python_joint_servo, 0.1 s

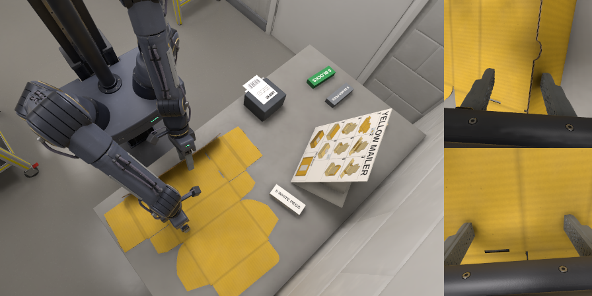R joints -27 59 -19 86 -5 42 110, 514 -63 15, 0 0 -100, 100 0 0, 110. L joints -51 36 -33 132 -18 -4 127, 398 61 85, 42 -19 -89, -90 0 -43, 56. Torso joints 509. Base. Camera 730 -33 964, -31 23 -92, 59 80 0
right.servo_j([-0.479, 1.029, -0.327, 1.506, -0.083, 0.736, 1.927])
right.gripper.move(0.110)
left.servo_j([-0.890, 0.637, -0.576, 2.307, -0.308, -0.064, 2.224])
left.gripper.move(0.056)
torso.move(0.509)
base.move(0.000, 0.000, 0.000)

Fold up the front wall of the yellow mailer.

right.servo_j([-0.486, 0.993, -0.331, 1.521, -0.087, 0.756, 1.915])
right.gripper.move(0.070)
left.servo_j([-1.026, 0.526, -0.642, 2.331, -0.280, 0.145, 2.234])
left.gripper.move(0.060)
